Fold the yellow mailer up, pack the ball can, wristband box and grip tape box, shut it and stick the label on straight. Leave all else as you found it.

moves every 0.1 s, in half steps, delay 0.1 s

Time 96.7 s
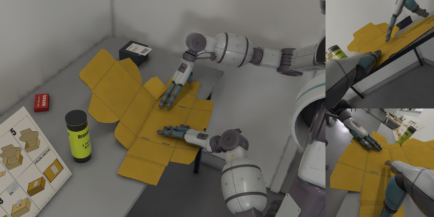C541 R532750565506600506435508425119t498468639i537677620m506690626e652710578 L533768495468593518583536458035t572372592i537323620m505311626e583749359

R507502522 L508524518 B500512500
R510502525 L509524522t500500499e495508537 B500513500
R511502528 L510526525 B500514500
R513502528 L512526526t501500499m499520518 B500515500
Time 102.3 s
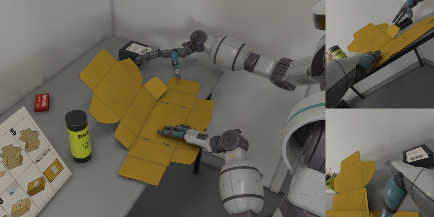C541 R505733587464547419409500540119t498468639i537677620m506690626e642712558 L533768494468593518583537458035t572372592i537323620m506310626e578753360

R502500501 Lt499500500m499500500
Lt499500500
Lt499500500
R500500500 Lm500500499
Lt499500500
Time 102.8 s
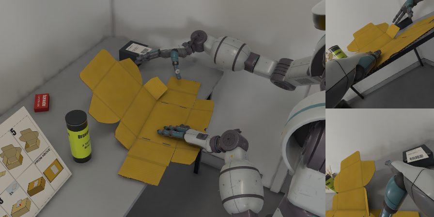C541 R505733587464547419409500540119t498468639i537677620m506690626e642712558 L533768494468593518583537458036t572372592i537323620m506309625e578753360

Lt498499500m500502501
Rt500499499i500498502 Lt498499500m500503503
Rt505503503i497488513m500492508 Lt498499500
Rt513510508i495475522m500474520 Lt501500500m501504504
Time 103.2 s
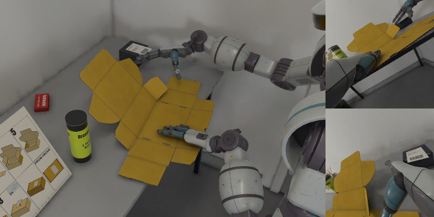C541 R505733587464547419409500540119t498467639i537677620m506690626e643712558 L533768494468593518583537458035t570371592i537323619m506310624e578753360

Rt520516512i494464527m499458525 Lm501504504
Rt517516510i495465521m499457519 Lt502501500m501503503
Rt511510506i497477512m500471510 Lm501502503
R500500500i499488505m500482503
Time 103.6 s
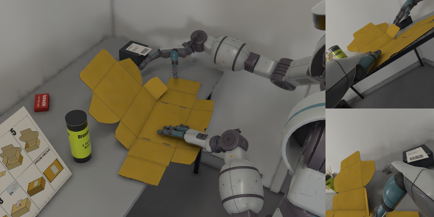C541 R505733587464547419409500540119t517481650i531642649m506649652e642712558 L533768494468593518583537458035t572372592i537323619m506311625e578753360

hold
Lm500503504
R493506502t500504501i500498500m500495499 Lt499500500
R478514507495500502500t500507502i500495501m500492500
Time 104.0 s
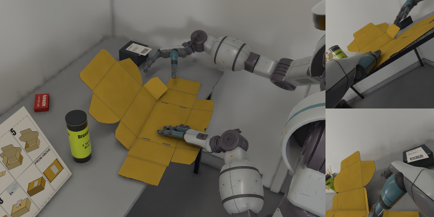C541 R505733587464547419409500540119t521486652i530628654m506631655e643712558 L533768494468593518583537458035t572372592i537323619m507310625e578753360

R467520509492500504500t500510501i500493500m500490500 Lt498499500
R463522508493500502500t500511501i500494499m500489501
R464520504495500502500t500511500m500489500 Lt498499500
R467518498495500502500t500510500i500495499m500489500 Lt500500501
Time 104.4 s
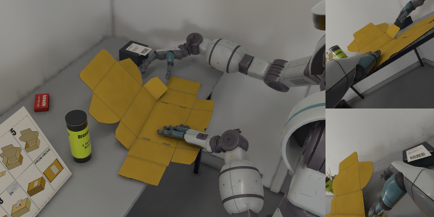C541 R500736589464543417408500540102t522497654i530617656m506620655e634713556 L533768494468593518583537458034t570371592i537323620m506310626e578753360

R467518492495502502500t500510500i500493500m500489500 Lt501501500
R467516486495502502500t500511500i500491500m500489500 Lt502501500
R469516480493500502500t500510500i500490500m500489500
R472514477492500504500t500508500i500490500m500495500 Lt500499500
